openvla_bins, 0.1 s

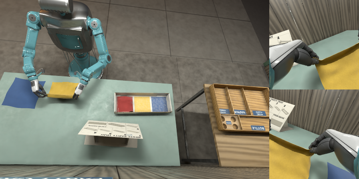R -709 44 1176, 36 65 67, 4 71 -71, 0, tips 14 42 125, 23 48 125, 4 51 126. L -488 59 1202, -57 59 57, -3 -71 70, 0, tips 13 -40 125, 21 -52 126, 4 -49 125. Base. Camera 2076, 13 -42 -90

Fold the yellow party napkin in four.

127 125 129 126 128 128 0 128 128 128 128 128 128 128 128 128 127 125 129 128 128 128 0 128 128 128 128 128 128 128 128 128 128 128 128
